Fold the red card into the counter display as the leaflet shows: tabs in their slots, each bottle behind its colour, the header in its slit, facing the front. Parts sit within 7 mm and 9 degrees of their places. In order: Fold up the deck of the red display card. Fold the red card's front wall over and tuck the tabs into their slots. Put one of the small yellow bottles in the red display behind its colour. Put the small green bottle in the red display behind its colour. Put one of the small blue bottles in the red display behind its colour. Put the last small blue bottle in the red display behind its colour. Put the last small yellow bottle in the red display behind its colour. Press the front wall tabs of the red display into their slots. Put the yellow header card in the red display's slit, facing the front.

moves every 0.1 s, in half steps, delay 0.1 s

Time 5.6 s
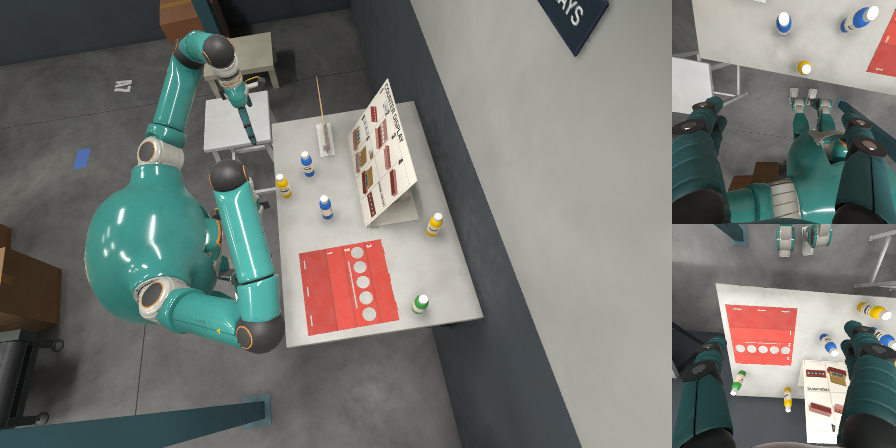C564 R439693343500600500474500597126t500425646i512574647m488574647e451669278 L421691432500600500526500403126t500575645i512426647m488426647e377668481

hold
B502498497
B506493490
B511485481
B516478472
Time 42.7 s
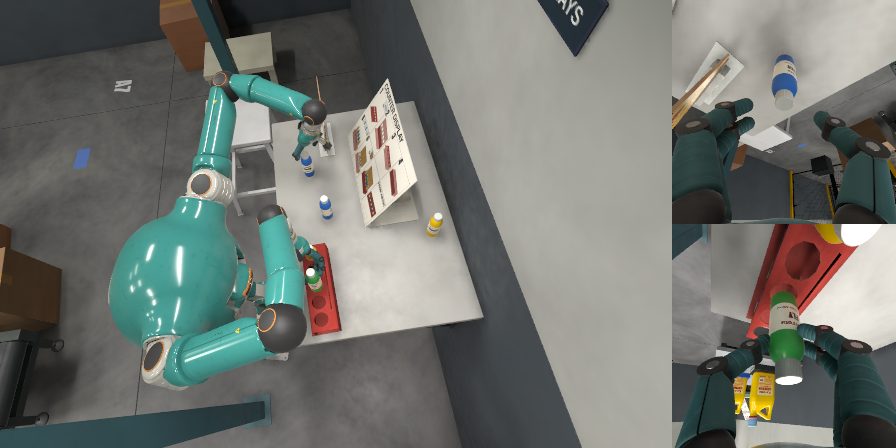C564 R463739326529588463578500562028t500478645i512522646m488525647e462665278 L455739442472594520441500419067t500542645i512459646m488459647e403683460

R498508500508500503500
R498510500
R498510500502500502500
R500510500
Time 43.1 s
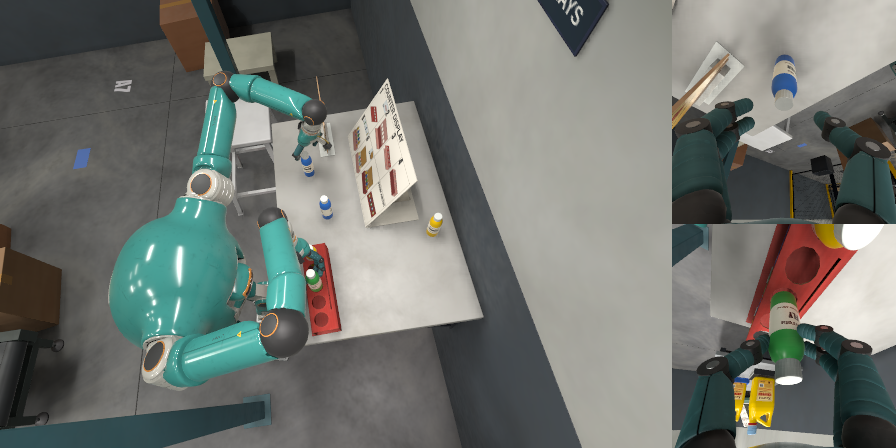C564 R463740326528590467578499562028t500478645i512522646m488525647e463666276 L455739442472594520441500419067t500542645i512459646m488459647e403683460

R500510500
hold
hold
hold
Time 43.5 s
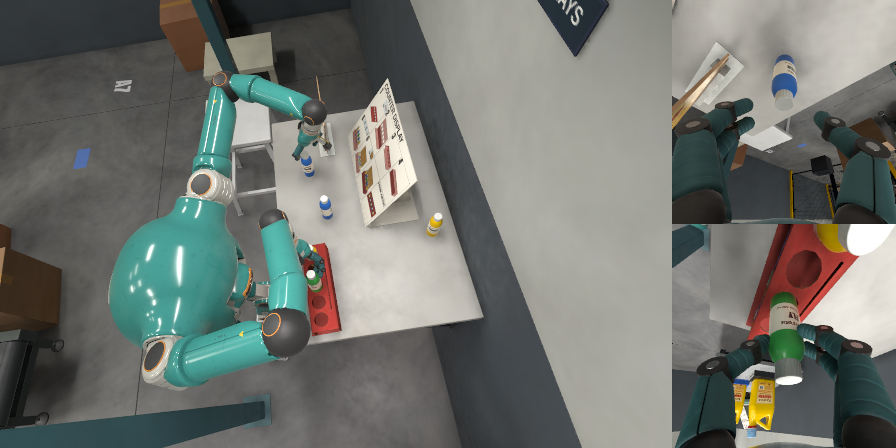C564 R463742326528590467578499562028t500478645i512522646m488525647e464667276 L455739442472594520441500419067t500542645i512459646m488459647e403683460

R502536500 L498530500t500498500i500501500m500501500
R502570500 L494562503t500494500i500505500m500505500
R500566500 L493574505t500497500i500503500m500502500
R500542500t500515495i500489497m500484495 L493568505t500490499i500508499m500508499
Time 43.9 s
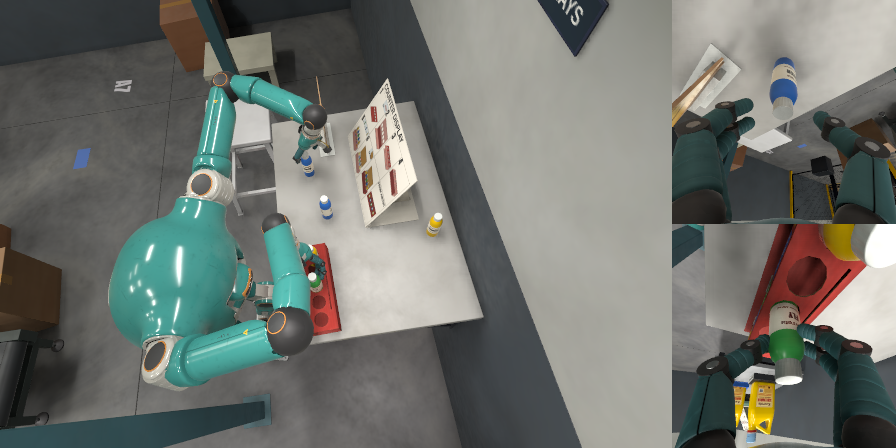C564 R463752326527590466579499562028t500478645i512522646m488525647e466673279 L455747442472594520441500419062t500539645i512461646m488461647e403684460

R498522500t500505499i500496499m500494499 L494546503t500494500i500506500m500506500
Rt500499500i500501500m500501500 L498522500t500488500i500512500m500512500
Rt500498500i500502500m500502500 Lt500489501i500511501m500511501
R498496500t500497500i500504500m500504500 Lt500489500i500511500m500512500
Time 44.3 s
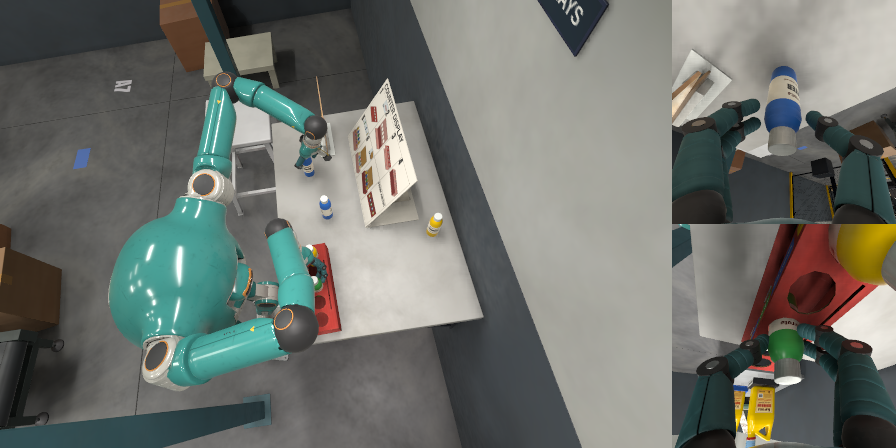C564 R463756326528590467578499562031t500476645i512523646m488526647e467675279 L454756442472594520441500419043t500530645i512469646m488469646e403684460

R496472502t500497500i500504500m500504500 Lt500489500i500512500m500512500
R497444504t500488500i500512501m500510500e485460494 L500498500t500498499i500502499m500502499
R498424502m500508500 L500486500t500491497i500506498m500506498
R501418490t500496500i500504500m500500499 L499476494t500483493i500511496m500511496
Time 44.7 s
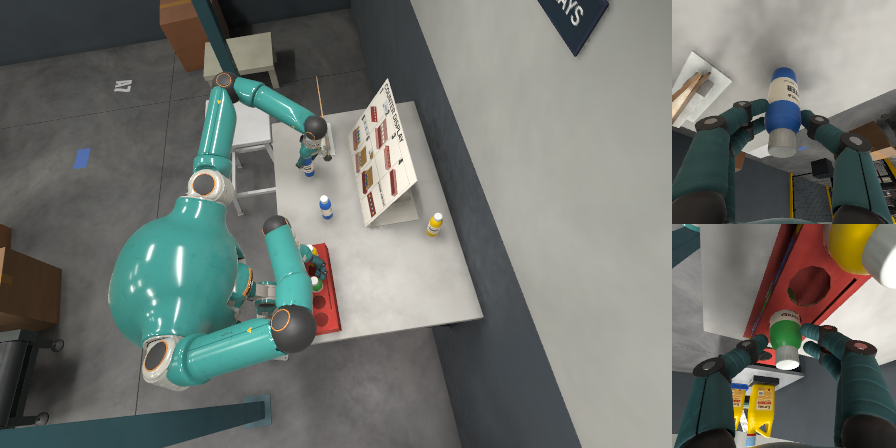C564 R463747327528590467578499562045t500469645i512530647m488533647e464668278 L454755442472594520441500419033t500525646i512475647m488475647e403683460

R511442454t500495500i500505500m500503500 L503468457500502500500t500480492i500514495m500514495
R523472421t500496500i500504500m500503500 L506466419500506500500t500480492i500514495m500515495
R528490402m500504500 L510466398502506500500i500515495m500516494
R530494398t500497500i500503500m500503500 L507466396500506500500m500516495
